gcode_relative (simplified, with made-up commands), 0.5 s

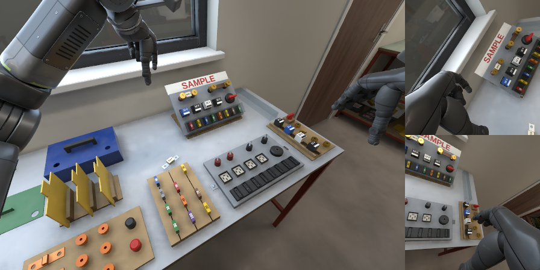R 396 -336 282, 0 0 -100, 100 0 0, 96, tips 15 -12 123, 21 106 124, 4 106 125, -13 107 122, -28 104 102. L 567 140 318, 0 3 -100, -100 0 0, 48, tips 15 -2 124, 15 -85 120, 6 -44 75, -10 -40 66, -21 -39 60. Base. Head 0 40. Camera 104 -2 511, 73 0 -68, 0 -100 0

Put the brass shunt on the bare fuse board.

T1 G91 G1 X-0.2 Y0.4 Z0.2
T2 G91 G1 X-19.3 Y102.4 Z-50.2 A3.5 B-0.3 C-0.4 S21.7
T2 M100 (thumb) 1.6 -17.4 -15.3
T2 M100 (index) 1.6 10.3 -6.6
